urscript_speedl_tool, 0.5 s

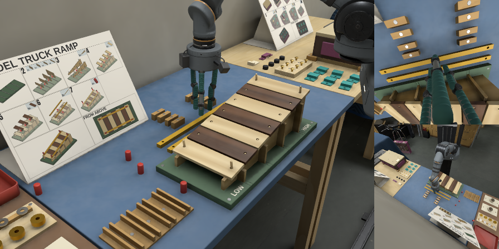R 48 539 1043, 0 100 0, 16 0 99, 35. Base. Camera 572, 0 50 87, 100 0 0

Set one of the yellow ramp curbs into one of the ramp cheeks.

speedl(in_tool([0.000, 0.001, 0.003, 0.00, 0.00, 0.00]), a=5)
rq_move(185)
set_base([0.000, 0.000, 0.000])
